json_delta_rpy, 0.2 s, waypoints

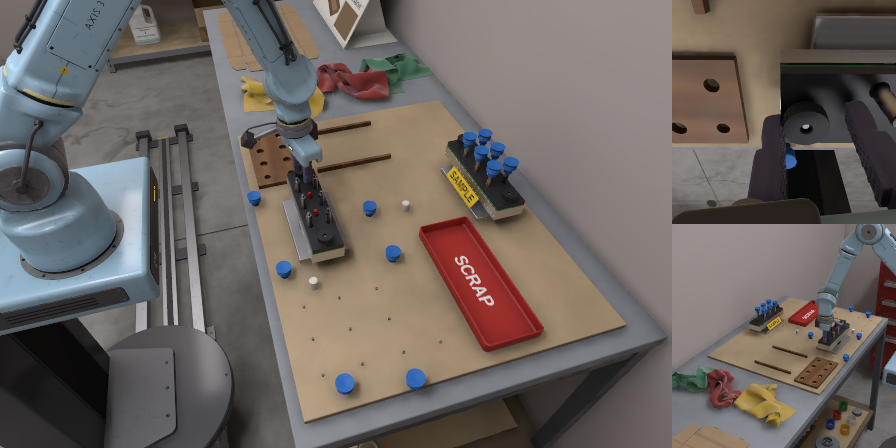R 481 103 93, 0 0 -100, 23 -97 0, 38. Base. Camera 368 -617 683, 18 66 -73, 96 -27 -2

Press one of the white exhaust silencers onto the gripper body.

{"arm": {"position": {"x": -0.1, "y": 2.7, "z": 5.7}}, "base": {"forward": 0.0, "left": -0.2, "turn_left": 0.0}}
